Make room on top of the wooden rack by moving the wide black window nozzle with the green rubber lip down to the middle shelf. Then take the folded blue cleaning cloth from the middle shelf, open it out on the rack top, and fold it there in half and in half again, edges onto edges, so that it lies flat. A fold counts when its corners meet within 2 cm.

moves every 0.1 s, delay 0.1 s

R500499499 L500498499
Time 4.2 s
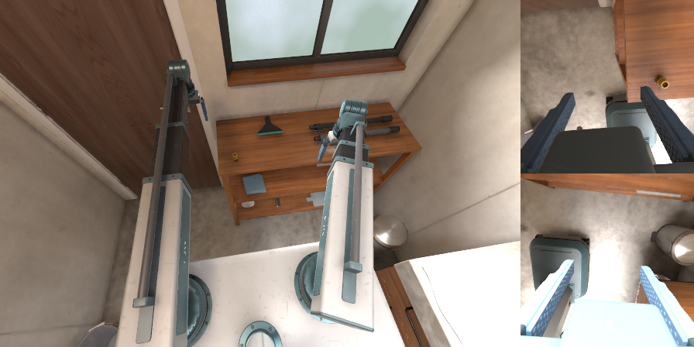C557 R571673378500600499599500515080e565611355 L428673434499600500599501515080e431611408

R497499505 L501498495
R492499514501500500500 L502498489
R485498526502500500500 L504498481
R479498537502500500497 L506498473
R476498544502500501500 L507498469
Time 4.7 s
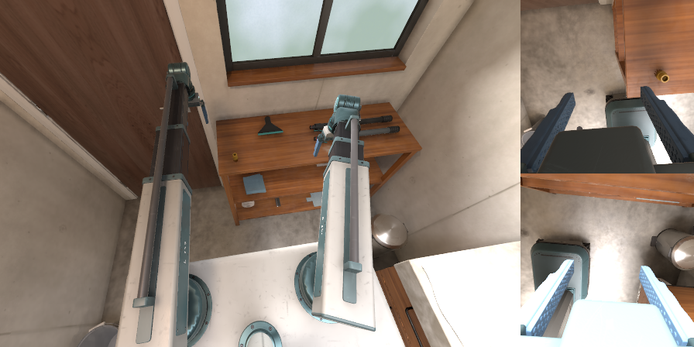C557 R566673387500600501599500515077e562611360 L429673428499600500599501515080e432611404

R475498546503500501500 L508498468
R475498546503500501500 L508498468
R475498545503500500497 L507498468
R475498545503500500507 L507498468
R475498545503500501500 L508498468
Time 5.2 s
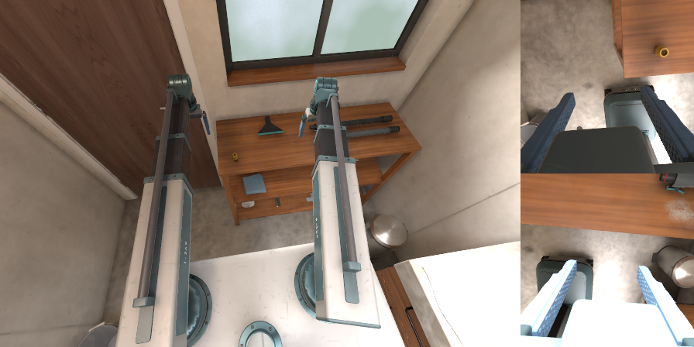C557 R553673412500600505599500515074e552611382 L433673411499600500599501515080e436611387

R476498545503500501500 L508498468
R476498545 L507498468
R476498545503500500500 L507498468
R475498545503500501496 L508498469
R475497545503500501500 L508498468
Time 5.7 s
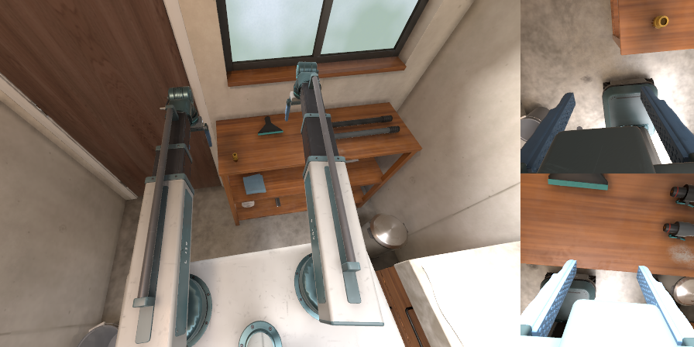C557 R540673438499600510599500515074e541611405 L437673394499600501599501515080e439611370

R475497546503500501495 L508498468
R476497545503500500505 L507498468
R475497545503500500500 L507498468
R475497545 L508498468
R476497545502500501500 L508498468
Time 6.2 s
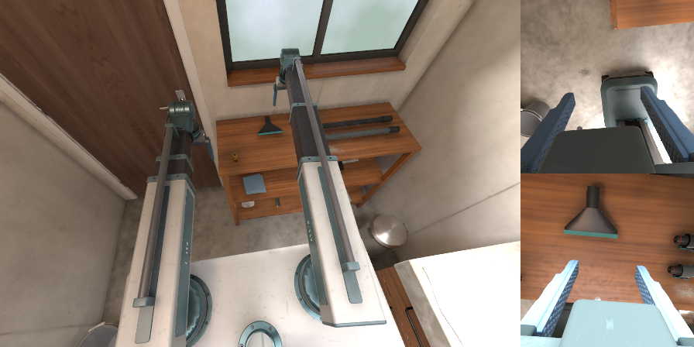C557 R526673463498599514599500515069e530611428 L442673377499600501599501515080e443611353

R476497546503500501500 L507499468
R475497546503500501497 L507498468
R478497538503500500500 L507498473
R485497528 L505499480
R492497516 L503498487
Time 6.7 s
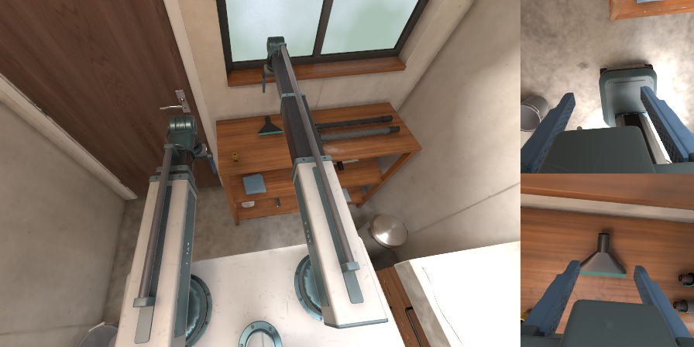C557 R514673487498598518599500515066e519611450 L445673362499600501599501515080e447611337

hold
hold
hold
R499499499 L500500499
R499503499e500506500 L500504499e500506501
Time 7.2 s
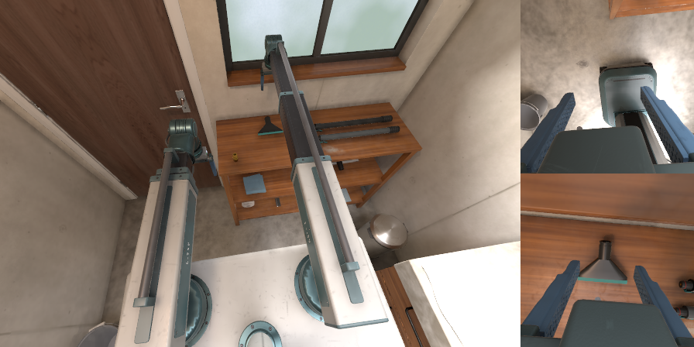C557 R512672490498598518599500515066e517611454 L446673360499600500599501515080e448611334

R500509499e501512500 L500510499e500512501
R501515499e501517500 L500516499e500517501
R500520499e501520501 L500521499e500520501
R500524499e500522502 L500525499e500522501
R500527499e500522503 L500528499e500522501
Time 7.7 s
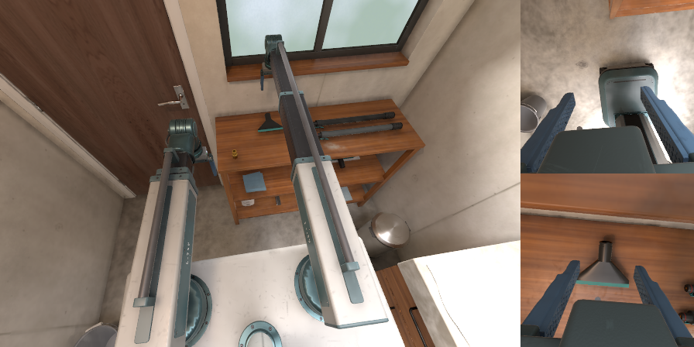C557 R512673490498598518599500515066e517609454 L446673360499600500599501515080e447609334

R500525499e500522501 L500526499e500522501
R500526499e500522501 L500527499e500522501
R500525499e500522500 L500526499e500522501
R500526499e500522501 L500527499e500522501
R500525499e501522500 L500527499e500522500
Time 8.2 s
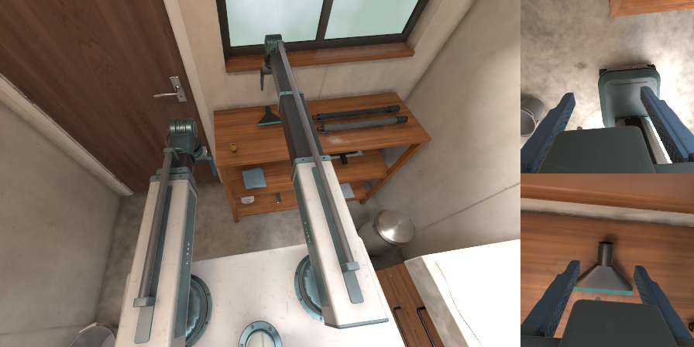C557 R512673490498598517599500515066e516609454 L446673360499600500599501515080e447609334

R500525499e501522500 L500526499e500522500
R500526499e501522500 L500527499e500522500
R500526499e500522501 L500527499e500522500
R500526499e500522500 L500527499e500522500
R500526499e500522500 L500527499e500522500
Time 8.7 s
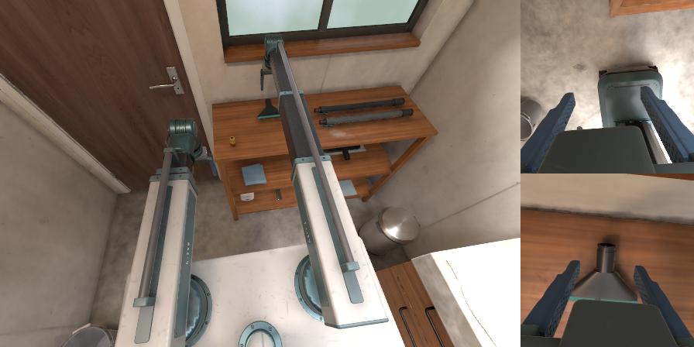C557 R512673490498598517599500515066e516609454 L446673360499600500599501515080e447609334

R500525499e501522500 L500526499e500522500
R500525499e501522500 L500526499e500522500
R500522499e501522499 L500523499e500522500
R500517499e501520497 L501519499e500520500
R500510499e501513498 L501511499e500513501
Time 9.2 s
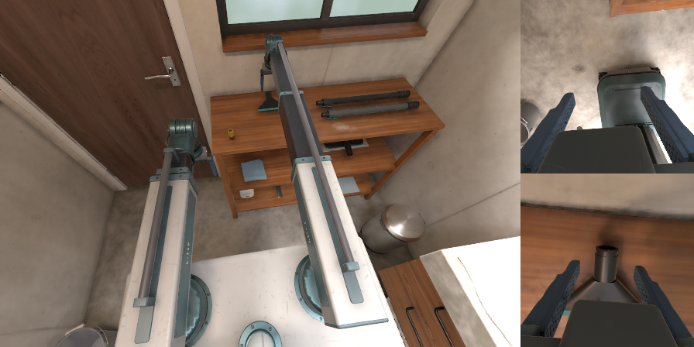C557 R512673490498598518599500515066e516609454 L446673360499600500599501515080e447609334

R500502499e501505500 L500503499
hold
hold
hold
R500498499 L500499499
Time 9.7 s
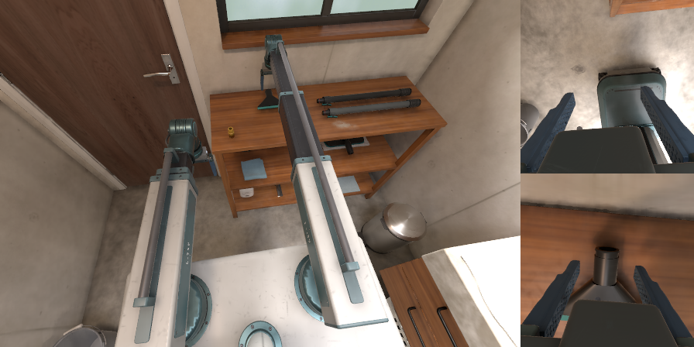C557 R512672490497598518599500515066e517611454 L446673360499600500599501515080e447611334

R500503499e500505500 L500504499e500505501
R500511499e501514500 L500512499e500514501
R500519499e501519501 L500520499e500519501
R500522499e500522501 L500523499e500522501
R500520499e501522500 L500521499e500522501
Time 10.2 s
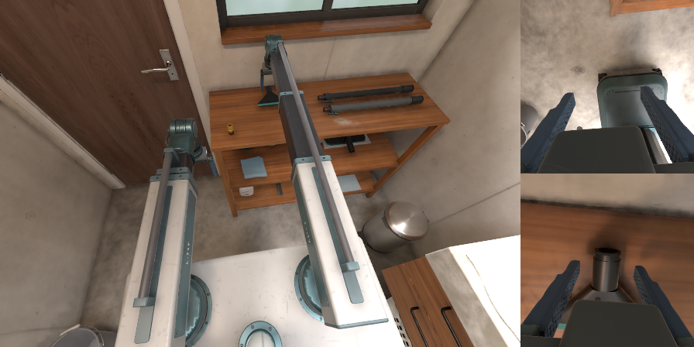C557 R512673490498598518599500515066e517609454 L446673360499600500599501515080e447609334

R500513499e501515500 L500514499e500515501
hold
hold
R500497499501500500460
R500498500501500500460
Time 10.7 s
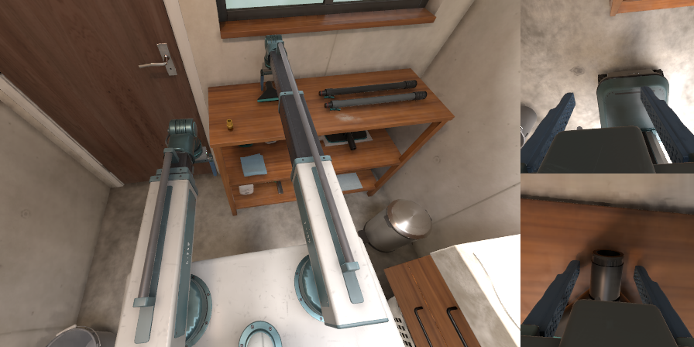C557 R512672490497598519599500515066e517611454 L446673360499600500599501515080e447611334

R500498500500500500460
hold
R500498499500500500460
R500498499500500500460
R500498499500500500490
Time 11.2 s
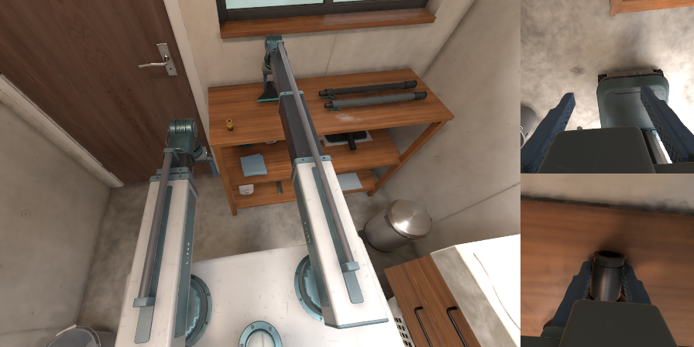C557 R512672490498598519599500515036e517611454 L446673360499600500599501515080e447611334

R500498499500500500490
R500498499500500500490
hold
hold
hold
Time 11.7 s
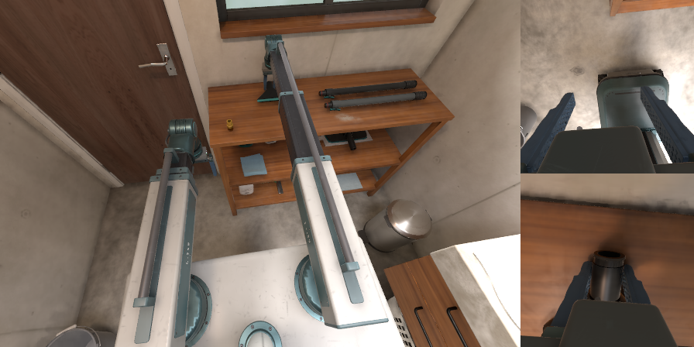C557 R512672490498598519599500515035e517611454 L446673360499600500599501515080e447611334

hold
hold
hold
R500495499e501497500 L500495500e500497501
R500488499e501490500 L500489500e500490501
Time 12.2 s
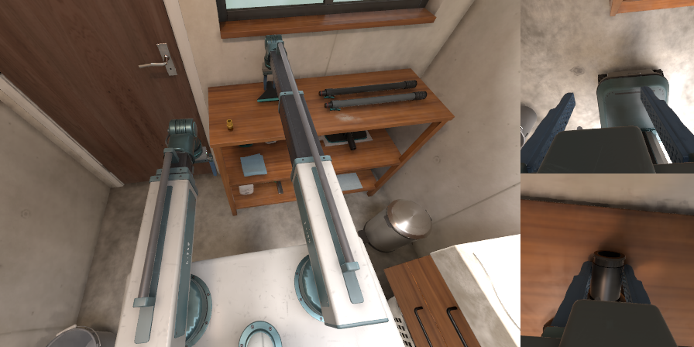C557 R512672490498598519599500515035e517611454 L446673360499600500599501515080e447611334

R500481499e501483500 L500482499e500483500
R500479498e500481500 L500480498e500481500
R500483499e500486500 L500484499e500486500
hold
hold
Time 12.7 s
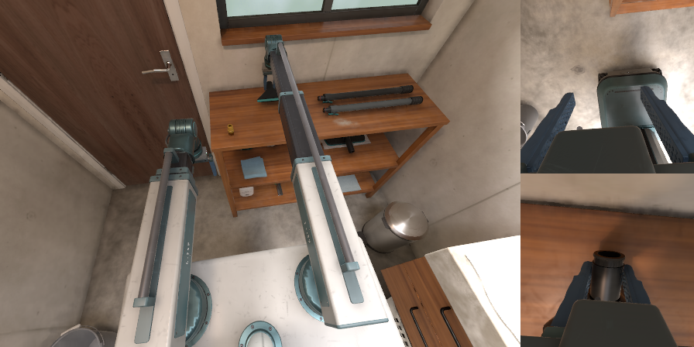C557 R512672490498598519599500515035e517611454 L446673360499600500599501515080e447611334

hold
hold
R503497489
R506497478
R510497464
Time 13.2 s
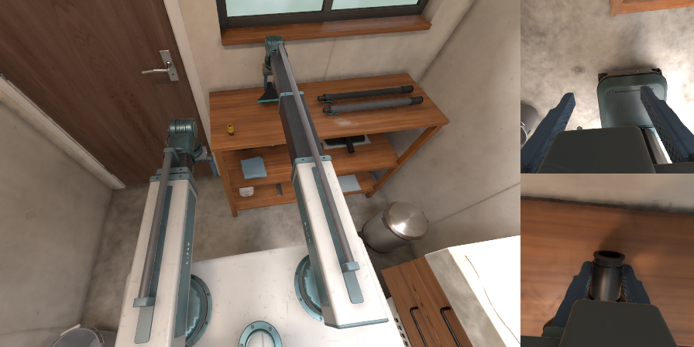C557 R513673487498598519599500515035e517611452 L446673360499600500599501515080e447611334

R512497455
R513497450
R514498450
R514498450
R514498450
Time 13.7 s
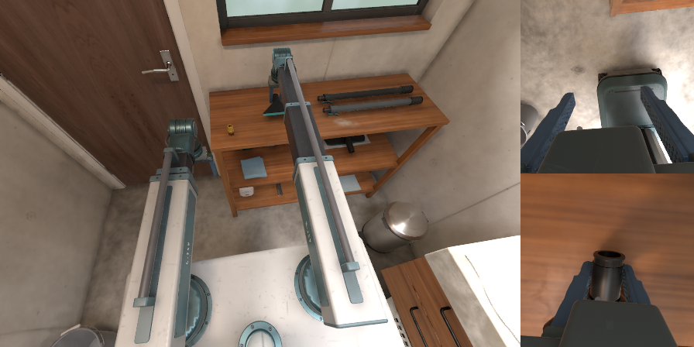C557 R520672462497598519599500515035e523611429 L446673360499600500599501515080e447611334

R513498450
R513498450
R513498451
R514498451
R514498450
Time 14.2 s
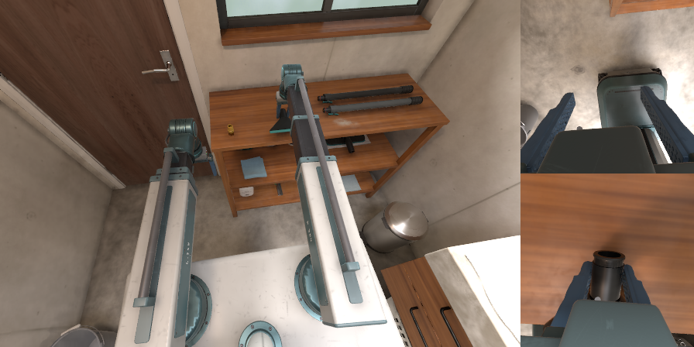C557 R527672436497598519599500515035e529611402 L446673360499600500599501515080e447611334

R514498450
R513498450
R513498450
R514498451
R514498451
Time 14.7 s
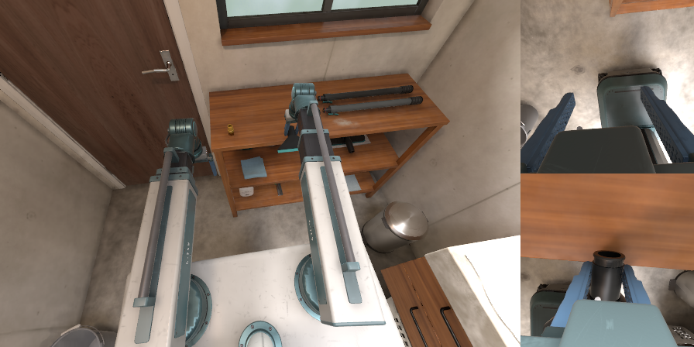C557 R534672409497598519599500515035e536611375 L446673360499600500599501515080e447611334

R513499450
R513499451
R510499461
R507499473
R504499487
